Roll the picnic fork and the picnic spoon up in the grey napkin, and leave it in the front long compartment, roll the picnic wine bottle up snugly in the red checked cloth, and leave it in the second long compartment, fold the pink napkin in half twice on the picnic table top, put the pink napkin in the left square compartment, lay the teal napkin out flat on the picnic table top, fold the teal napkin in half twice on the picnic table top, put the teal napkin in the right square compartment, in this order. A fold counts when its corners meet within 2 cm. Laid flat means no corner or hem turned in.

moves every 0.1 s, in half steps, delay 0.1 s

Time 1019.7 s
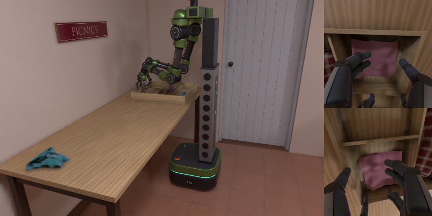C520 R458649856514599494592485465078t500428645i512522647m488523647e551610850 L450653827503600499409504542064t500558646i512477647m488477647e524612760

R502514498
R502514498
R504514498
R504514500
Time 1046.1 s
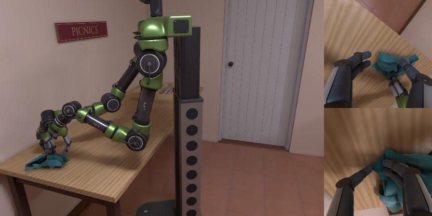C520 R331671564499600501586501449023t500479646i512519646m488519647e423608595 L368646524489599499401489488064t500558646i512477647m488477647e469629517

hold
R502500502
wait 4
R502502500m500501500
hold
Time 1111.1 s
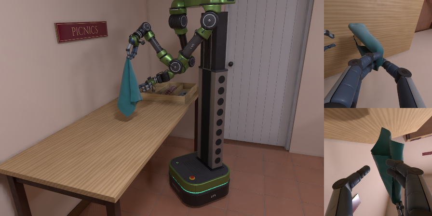C520 R457622716435520426573490433036t500473645i512526647m488526647e556587811 L444554678469591473454461421000t500506646i512499646m488496648e525574695

R510498488488516526500 L484496518500488500500
R510498486488514526500 L486498518500488500500
R508500488488514524500 L486498516500490500500
R508498488490512522500 L488498514500492500500
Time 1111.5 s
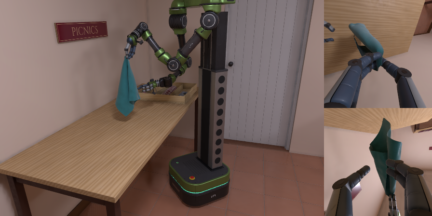C520 R458621714427504432568496427036t500473645i512526647m488526647e550589809 L440554681471591471459461418000t500506646i512499647m488496648e522571697

R508498490492510518500 L490498512500492500500
R506496490494508514500 L494498510500494502500
R506498492496506510500 L496498508500496502500
R504498494498504508500
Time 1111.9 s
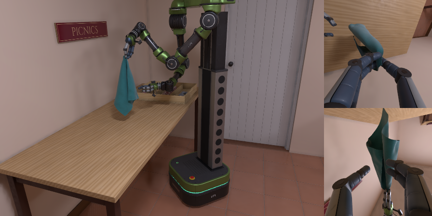C520 R459621713423494436564500423036t500473645i512526647m488526647e546590806 L438554684472591470462461416000t500506646i512499647m488496648e521569699

L502498502500498500500
hold
R504498500
hold
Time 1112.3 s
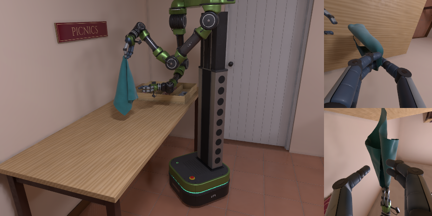C520 R459621712423492437563501422036t500473645i512526647m488526647e545590805 L438554684472591469463460416000t500506646i512499647m488496648e520569699

hold
hold
hold
L504498496
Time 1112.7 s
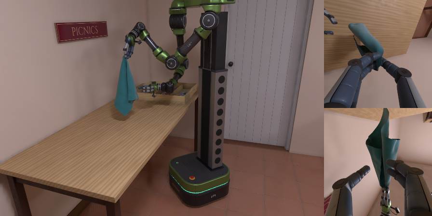C520 R459621712423492437563501422036t500473645i512526647m488526647e545590805 L438554684472591469463460416000t500506646i512499647m488496648e520569699

hold
hold
hold
hold
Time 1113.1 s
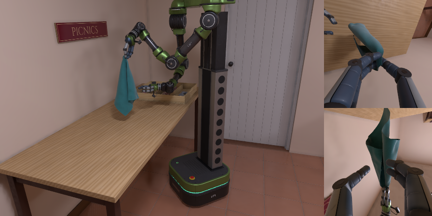C520 R459621712423492437563501422036t500473645i512526647m488526647e545590805 L438554684472591469463460416000t500506646i512499647m488496648e520569699

hold
hold
hold
L504500498498498498500
L504500496498498494500
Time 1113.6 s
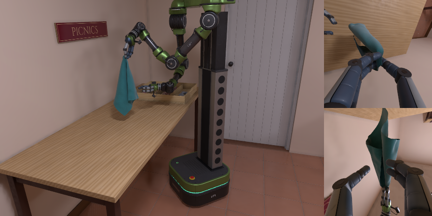C520 R459621712423492437563501422036t500473645i512526647m488526647e545590805 L438554684472591469463460416000t500506646i512499647m488496648e520569699

L502500492494496488500
L502500488492496482500
L502500486490494480500
L502500486490494478500
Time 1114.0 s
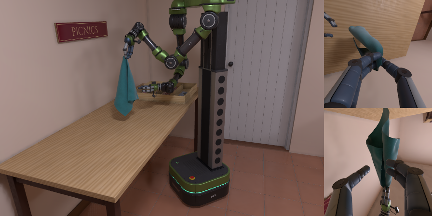C520 R459621712423492437563501422036t500473645i512526647m488526647e545590805 L438554683480592466462460417000t500506646i512499647m488496648e518567699

L502500488490492478500
L502500488490492478500
L504502486490492478500
L502500486490494478500
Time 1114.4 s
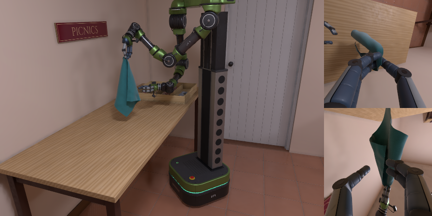C520 R459621712423492437563501422036t500473645i512526647m488526647e545590805 L438555680493591459460460417000t500506646i512499647m488496648e514563700

L502502486490494478500
L502500486488494478500
L502500486488494478500
L502502488490494478500
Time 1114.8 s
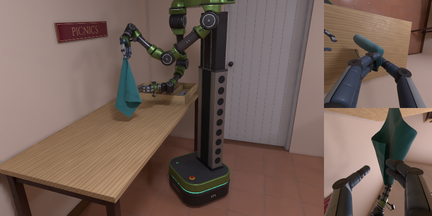C520 R459621712423492437563501422036t500473645i512526647m488526647e545590805 L438555678506588454458460418000t500506646i512499646m488496648e512560700

L502502488490492478500
L502502488490492480500
L502500488492494484500
L502500492494496488500
